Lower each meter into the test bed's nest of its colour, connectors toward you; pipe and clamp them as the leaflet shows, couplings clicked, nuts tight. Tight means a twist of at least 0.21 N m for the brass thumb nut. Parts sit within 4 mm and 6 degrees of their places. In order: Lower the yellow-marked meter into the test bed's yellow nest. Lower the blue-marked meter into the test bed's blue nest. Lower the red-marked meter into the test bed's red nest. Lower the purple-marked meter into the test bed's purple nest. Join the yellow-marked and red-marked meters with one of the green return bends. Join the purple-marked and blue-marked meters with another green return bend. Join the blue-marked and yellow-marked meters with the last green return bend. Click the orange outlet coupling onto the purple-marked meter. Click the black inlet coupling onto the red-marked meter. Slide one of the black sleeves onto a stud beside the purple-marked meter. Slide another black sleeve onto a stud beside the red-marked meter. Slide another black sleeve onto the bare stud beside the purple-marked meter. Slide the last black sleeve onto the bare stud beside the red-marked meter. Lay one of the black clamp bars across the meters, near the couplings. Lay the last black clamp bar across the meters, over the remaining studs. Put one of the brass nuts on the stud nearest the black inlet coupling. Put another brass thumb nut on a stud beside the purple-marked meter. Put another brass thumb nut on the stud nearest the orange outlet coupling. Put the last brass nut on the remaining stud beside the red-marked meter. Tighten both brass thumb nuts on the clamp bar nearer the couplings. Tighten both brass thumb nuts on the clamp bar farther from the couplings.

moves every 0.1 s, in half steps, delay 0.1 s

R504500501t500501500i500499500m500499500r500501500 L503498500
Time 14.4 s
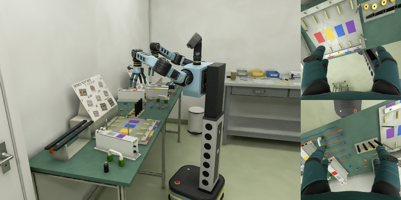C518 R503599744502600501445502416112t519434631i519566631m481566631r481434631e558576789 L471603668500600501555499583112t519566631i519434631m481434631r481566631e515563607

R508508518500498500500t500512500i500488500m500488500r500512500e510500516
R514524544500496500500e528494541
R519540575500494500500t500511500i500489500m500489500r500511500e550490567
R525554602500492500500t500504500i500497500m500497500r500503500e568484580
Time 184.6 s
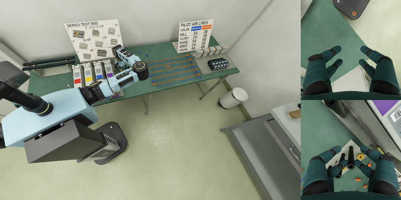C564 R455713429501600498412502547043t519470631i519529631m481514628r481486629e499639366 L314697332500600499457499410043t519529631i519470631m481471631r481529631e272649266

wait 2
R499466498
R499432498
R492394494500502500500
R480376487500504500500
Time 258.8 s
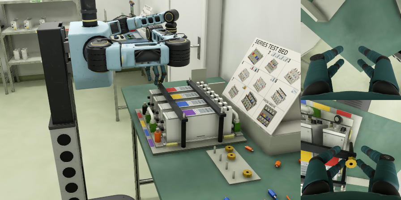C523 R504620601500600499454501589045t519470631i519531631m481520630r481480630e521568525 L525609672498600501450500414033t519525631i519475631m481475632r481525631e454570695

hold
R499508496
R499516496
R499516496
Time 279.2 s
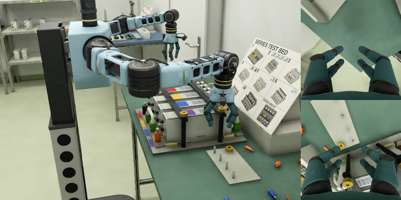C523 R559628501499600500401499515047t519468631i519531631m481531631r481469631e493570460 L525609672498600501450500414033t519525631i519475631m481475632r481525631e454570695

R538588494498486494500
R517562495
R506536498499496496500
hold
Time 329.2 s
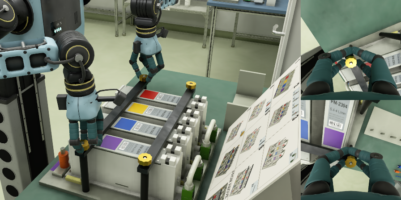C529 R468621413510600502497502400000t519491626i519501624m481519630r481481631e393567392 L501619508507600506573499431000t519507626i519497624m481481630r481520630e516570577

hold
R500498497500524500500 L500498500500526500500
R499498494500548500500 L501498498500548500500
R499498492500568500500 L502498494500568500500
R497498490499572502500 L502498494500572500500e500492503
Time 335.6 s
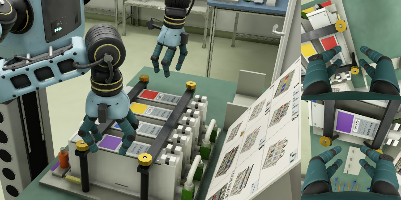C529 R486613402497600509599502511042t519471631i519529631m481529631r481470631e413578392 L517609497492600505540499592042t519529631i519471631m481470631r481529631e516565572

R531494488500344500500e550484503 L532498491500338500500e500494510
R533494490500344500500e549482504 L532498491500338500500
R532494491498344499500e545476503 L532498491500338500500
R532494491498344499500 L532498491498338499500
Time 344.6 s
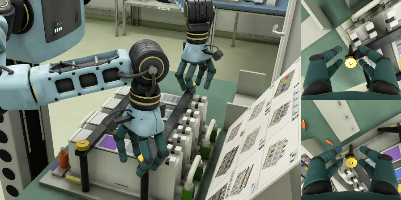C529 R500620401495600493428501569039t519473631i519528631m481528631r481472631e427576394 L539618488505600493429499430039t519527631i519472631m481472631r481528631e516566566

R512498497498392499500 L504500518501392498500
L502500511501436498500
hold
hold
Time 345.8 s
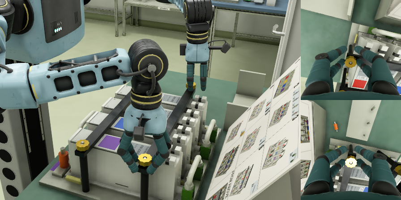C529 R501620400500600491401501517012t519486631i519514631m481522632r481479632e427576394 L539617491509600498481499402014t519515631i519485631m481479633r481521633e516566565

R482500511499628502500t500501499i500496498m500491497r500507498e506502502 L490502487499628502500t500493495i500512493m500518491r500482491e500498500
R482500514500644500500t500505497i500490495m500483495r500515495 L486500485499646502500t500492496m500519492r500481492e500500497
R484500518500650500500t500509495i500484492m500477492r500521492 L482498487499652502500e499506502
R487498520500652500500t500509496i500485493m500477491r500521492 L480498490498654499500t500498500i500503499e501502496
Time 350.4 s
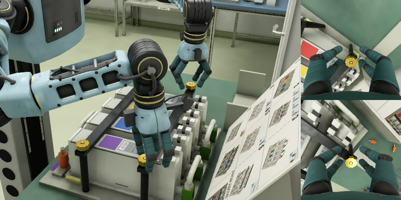C529 R504620402508600505543501410039t519472631i519527631m481528631r481472631e427582395 L530618494498600508593499537038t519527631i519473631m481472631r481528631e516566565

R481498516502346501500 L485498486500344500500e500500500
R479498512502346501500e504488498 L489498484500344500500
R478498506500346500500 L493498482500344500500
R477496500500346500500 L499498482499346502500
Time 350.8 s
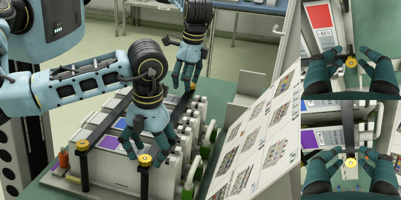C529 R503620403501600509596501471039t519472631i519527631m481528631r481472631e427581395 L529618491493600505535498594038t519527631i519473631m481472631r481528631e516566565

R478498496500346500500 L502500481498346499500
R479498494502346501500 L508500483498346499500
R482500491502346501500 L511498486498344499500
R485498486500346500500 L514498488498344499500e499502504
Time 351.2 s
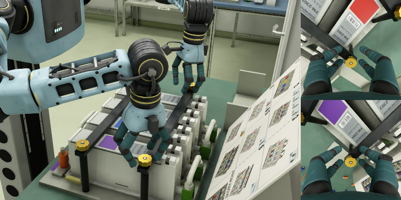C529 R502620403494600507586501550039t519472631i519527631m481528631r481472631e427579395 L530618487492600498454498589038t519527631i519473631m481472631r481528631e516567565

R488498483500348500500 L517498490498344499500e500500500
R492498481499348502500 L519498494498346499500e500496500
R494500481499346502500 L520500500498346499500e500498500
R502498481500346500500 L521498506498346499500e501494498
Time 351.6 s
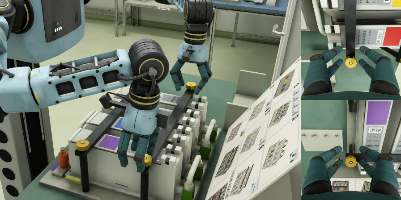C529 R500620402491600500512501599039t519472631i519527631m481528631r481472631e427578394 L535618485498600492401499516038t519527631i519473631m481472631r481528631e516567565

R505498484500346500500 L518500509498344499500e500494500
R509498484498346499500 L518500513498344499500e500496500
R512498487498346499500 L514498515498344499500e500496500
R516498489498346499500e501490498 L510498520500346500500
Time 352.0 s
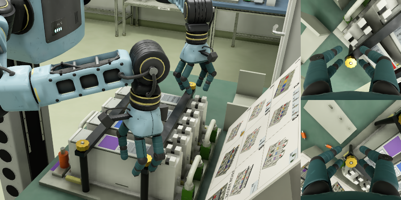C529 R500620401493600494443501582039t519472631i519527631m481528631r481472631e427577394 L538618487504600493416499446038t519527631i519473631m481472631r481528631e516566566

R516498492498354499500 L507498520500354500500
R512498497498392499500 L505498516500392500500
L502500511500436500500
R502498501500474500500
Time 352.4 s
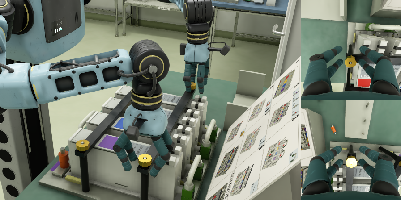C529 R501620400500600491401501514039t519472631i519527631m481528631r481472631e427575394 L539618491508600498483499402038t519527631i519473631m481472631r481528631e516565566

hold
hold
hold
R498500503500502500500t500506500i500495500m500494500r500506500 L498498503500502500500t500494500i500507500m500506500r500494500
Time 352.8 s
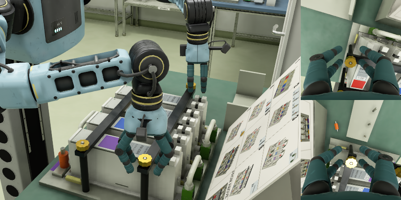C529 R501620399500600491400501507039t519472631i519527631m481528631r481472631e427575394 L539618492508600498490499401038t519527631i519473631m481472631r481528631e516565565

R496500505498504499500t500512500i500489500m500488500r500512500 L498498503498506499500t500488500i500513500m500512500r500488500
R496500505498506499500t500512500i500489500m500488500 L498498503498508499500t500488500m500512500r500488500
R496498505500516500500t500511500i500489500m500489500r500512500 L499498502498516499500t500490500i500506500m500512500r500488500
R491498506500552500500t500500499i500499499m500496498r500503499 L496500495500552500500i500506500m500500499r500500499
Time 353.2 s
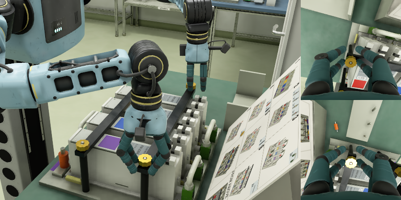C529 R501620399501600490400502510019t519483631i519518631m481521632r481479632e426575394 L539618492509600498487499401016t519516631i519484631m481479632r481521632e516565566

R487498508500594500500t500502498i500494497m500489495r500510496 L494500491500594500500t500499499i500504498m500506498r500494498
R482500511500628500500t500505496i500489494m500482492r500517492 L490502487500628500500t500496498i500510496m500512495r500487495
R481498516500644500500t500507496i500487494m500480492r500519492 L485500486500646500500t500492496i500515493m500520493r500480493e500504497
R486498519500650500500i500491496 L483500490500652500500t500491495i500516492m500522491r500478491e500502497
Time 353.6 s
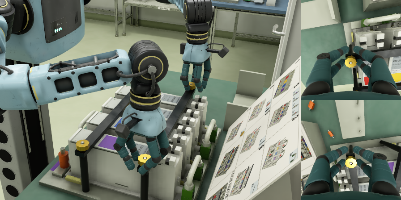C529 R500621400496600491416502554006t519488628i519510627m481521631r481480631e427576394 L539618489506600494443499418005t519512630i519490629m481479632r481520632e516566566

R489496522500652500500t500502499 L479500492498654499500i500511494m500522491e501498496
R492496524500654500500i500499500 L478500496498654499500t500496498i500507496
R496498525500654500500e508510503 L477498500500654500500
R501498526502654501500e508506503 L478498503499654502500
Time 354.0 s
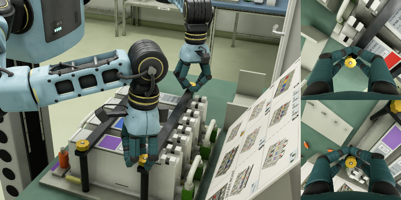C529 R500621402491600498492502600000t519490627i519505625m481520631r481480631e427578394 L536618486500600492400500496000t519508628i519496626m481480631r481519631e516566566

R505498524500654500500 L478500509499654502500
R509498522500654500500 L480500513499654502500
R513498520500654500500 L482500517500654500500
R515498516500654500500 L486500519500654500500e500496493
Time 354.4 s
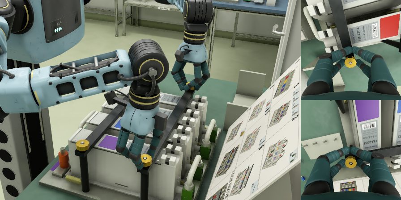C529 R501621403492600504560502580000t519491627i519505626m481520631r481480631e427578394 L532618486494600494423499563000t519508628i519496626m481480631r481519631e516567566

R519498512500654500500 L489500522500654500500
R520498507501654498500 L493498522502654501500
R520498503501654498500r500518493e502504501 L498498523502654501500
R520498500501654498500 L500498523502656501500
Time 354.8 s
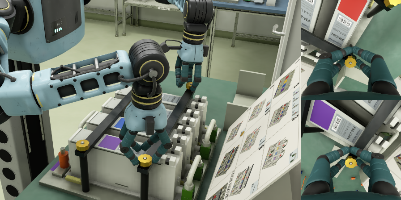C529 R503621403497600509599502510000t519491627i519505626m481520631r481480631e428580395 L529618489491600500494499600000t519508628i519496626m481480631r481519631e516567566

R519498494500654500500 L506498522500656500500
R517498490500652500500 L510498520500656500500e500496497
R514498488498652499500 L513498520500654500500e500490500
R511498486498652499500 L516498515501654498500e500490497
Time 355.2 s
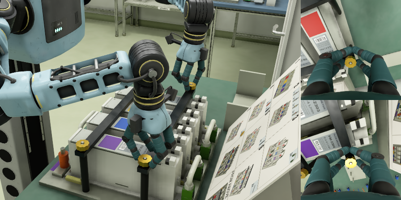C529 R504621402504600509575502434000t519491627i519505626m481520631r481480631e427581395 L529618493494600506570499572000t519508628i519496626m481480631r481519631e516567565

R508498483498654499500 L517498510501654498500e501488496
R502498481498654499500 L518500506500654500500
R497498480498654499500 L519500502500654500500
R493498482500654500500 L517498498500654500500
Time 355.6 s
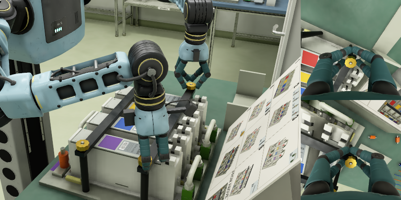C529 R504621400509600501493502400000t519491627i519505626m481520631r481480631e427582395 L533618496502600509599500487000t519508628i519496626m481480631r481519631e516565565

R489498484500654500500e505506504 L518498493500654500500
R485498486500654500500e505504504 L514498491498656499500
R483498490498646499500 L511498488498648499500
R486498495497608500500 L507498490498610499500
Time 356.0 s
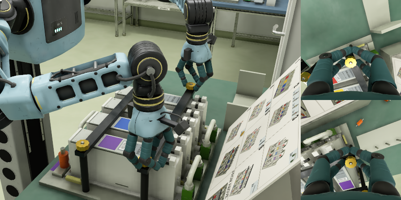C529 R503621399507600494422502437000t519491627i519505626m481520631r481480631e427583396 L537618495507600505558500418000t519508628i519496626m481480631r481520631e516565566

hold
hold
R498498503500508500500
hold
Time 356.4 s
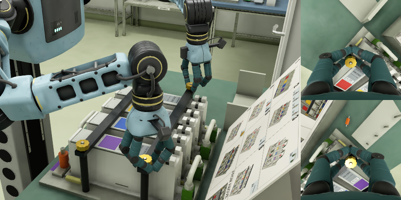C529 R502621399505600492408501461000t519490627i519505626m481520631r481480631e428584396 L538618494508600502534499406000t519508628i519496626m481480631r481520631e516565566

hold
hold
R499496504500498500500 L499498504500498500500
R501496506500488500500t500498501i500502501m500485495r500514495 L499498504500488500500t500499499i500502498m500518493r500483493
R504496508500450500500t500491503i500512504m500495498r500505498 L496498509500450500500t500508502i500490503m500506498r500494498e501496498
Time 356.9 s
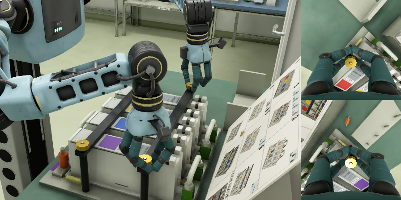C529 R502621399505600492408502460000t519490627i519505626m481520631r481480631e428584396 L538618494508600502534499406000t519508628i519496626m481480631r481520631e516565566

R509496512500406500500t500484504i500520505m500505500r500495500 L492498514500406500500t500517503i500479505m500495500r500505500e500496497
R512496517500372500500t500484503i500520504m500507500r500493500 L487498518500372500500t500518503i500477505m500493500r500508500e501498496
R511498518500356500500m500508500r500492500 L482498517500354500500m500492500r500509500e499502494
R507498520500350500500r500495500 L478500513500348500500m500495500r500506500e501502496
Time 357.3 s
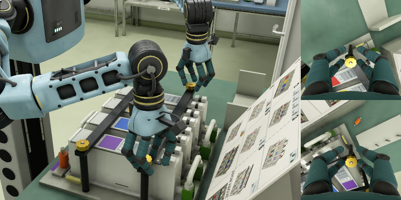C529 R503621400508600496445501417034t519474631i519524630m481526631r481474631e428583396 L536618496506600506580499439033t519526631i519476631m481474631r481526631e516564566

R504498521501348498500m500502500 L477500508500346500500m500498500r500502500
R500498523501346498500 L476500505500346500500
R496498525501346498500 L476498502502346501500
R492498524501346498500 L477498498502344501500
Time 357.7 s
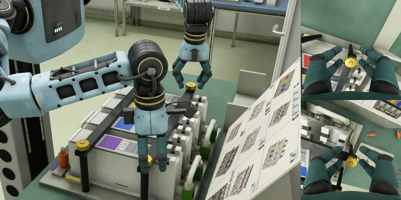C529 R504621401509600504523502403038t519472631i519527631m481528631r481472631e427582395 L531618495500600508598499518039t519528631i519472631m481472631r481528631e516565565

R487498520500346500500 L479500492500344500500e500506493
R484498518500346500500e504488498 L482500487500344500500
R480498513500346500500 L486500485500346500500
R479498512500346500500 L490498483500346500500
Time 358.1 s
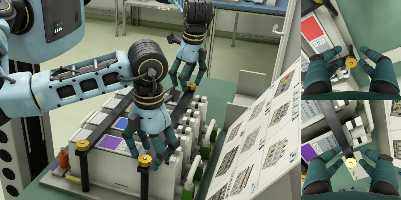C529 R504621403503600509587501451038t519472631i519527631m481528631r481472631e427581395 L529618492494600506553499585039t519528631i519472631m481472631r481528631e516566565

R478498506500346500500 L493498482499346502500
R476498502500346500500 L499498482499346502500
R477498498502346501500 L503498482499344502500e500504500
R478498493502346501500 L508500483500344500500e500498500
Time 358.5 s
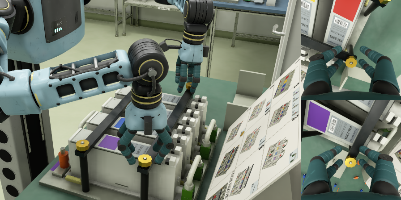C529 R502620403497600508598501521038t519472631i519527631m481528631r481472631e427580395 L529618488491600500484499599039t519528631i519472631m481472631r481528631e516567565

R480498490502346501500 L511500486500344500500
R484498488500346500500 L514500488498346499500
R488498486500346500500 L516498492498346499500
R492500484497346500500 L518498496498346499500e500496503
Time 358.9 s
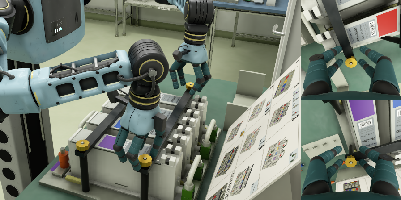C529 R501620403491600503541501591038t519472631i519527631m481528631r481472631e427579394 L533618485495600493411499545039t519528631i519472631m481472631r481528631e516567565

R496498482497346500500 L520498500498346499500
R500498480498346499500 L519498504498346499500
R504498481500346500500 L518498509500344500500
R508498483500346500500 L518498513500344500500e501494496
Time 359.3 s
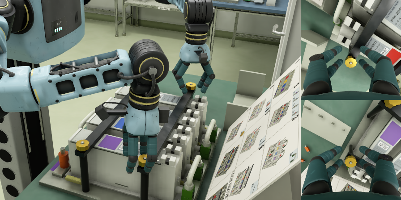C529 R500621402492600496471501596038t519472631i519527631m481528631r481472631e427578394 L537618486501600491403499475039t519528631i519472631m481472631r481528631e516567566

R512498487500346500500e501490498 L515500516500344500500
R516498489498346499500e500486497 L513500520501346498500
R518496493498354499500 L507498520501354498500
R511498496498392499500 L504500518501392498500
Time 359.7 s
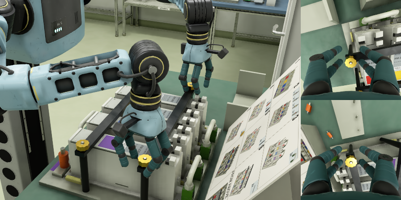C529 R501621400497600492410501543038t519472631i519527631m481528631r481472631e427576394 L539618490507600495454499411039t519528631i519472631m481472631r481528631e516566566

L502498511498436499500
R502498501 L500500507
hold
L498500503500498500500
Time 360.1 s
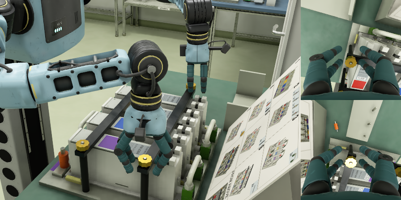C529 R501620399501600491400502508038t519472631i519527631m481528631r481472631e426575393 L539618492509600498490499401039t519528631i519472631m481472631r481528631e516566566

hold
Rt500506500i500495500m500494500r500505500 Lt500494500i500507500m500506500r500494500
R498500503500502500500t500512500i500489500m500488500r500511500 L499498502500504500500t500488500i500513500m500513500r500488500
R498500503499504502500t500512500m500488500r500511500 L499498502500506500500t500488500i500513500r500488500
R498498503499506502500t500511500i500489500m500488500r500511500 L499498502500508500500m500509500r500491500
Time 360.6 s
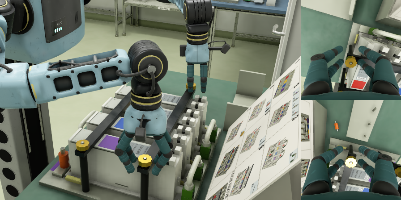C529 R501621400501600491400502508025t519480631i519521631m481522631r481478631e426575393 L539618492509600498489499401024t519520631i519479632m481478632r481522632e516566566

R498498503500514500500t500505500i500496501m500501500r500499500 L497500500500516500500t500499499i500504498m500505498r500494498
R492500504500552500500t500503500i500496500m500501499 L496500495500552500500t500497498i500508496m500512495r500487495
R487500508500594500500i500499500m500493498r500505499 L494500488500594500500t500493495i500514492m500519491r500480491
R482500511500628500500t500505498i500493497m500486496r500512497 L491500486500628500500m500520491
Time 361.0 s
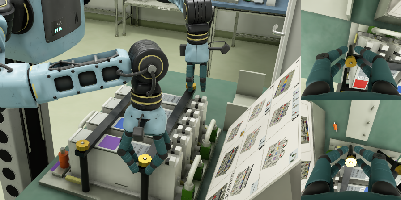C529 R501621400499600491402501522011t519487631i519514631m481522632r481477631e426576394 L539618491508600497475499403010t519515630i519488629m481479632r481520632e516566566

R481498516500644500500t500509496i500487494m500479493r500519494 L485498486500646500500t500495498e499504502
R484498518500650500500t500511494i500483492m500476490r500522491 L483498490498652499500i500503499m500519492
R487498520499654502500t500508496i500488494 L479498492498654499500t500499500
R490498523499654502500t500505498 L478498496499654502500e500498500
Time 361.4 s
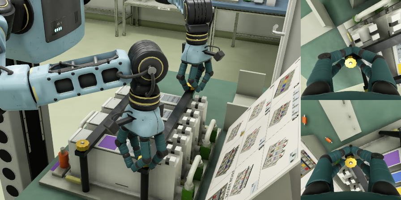C529 R500621401493600494444501583000t519494628i519506627m481519632r481480631e427577394 L538618487504600493415499448000t519510627i519496625m481480631r481520631e516567566

R495498524500654500500i500492496e506508502 L477498500500654500500
R499498524500654500500 L476498505500654500500
R503496522500654500500m500477491 L478498509500654500500
R509498522500654500500 L479498514500654500500
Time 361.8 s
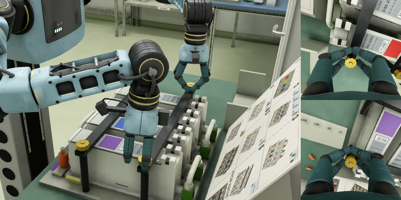C529 R500621402491600500513502599000t519494628i519506627m481519631r481480631e427578394 L535618485498600492401500517000t519510627i519496626m481480631r481520631e516566566

R513498520500654500500 L482498517500654500500
R515498516500654500500 L486498519500656500500
R518498513500654500500 L489498522502656501500e499496494
R520498507501652498500 L495498524502656501500
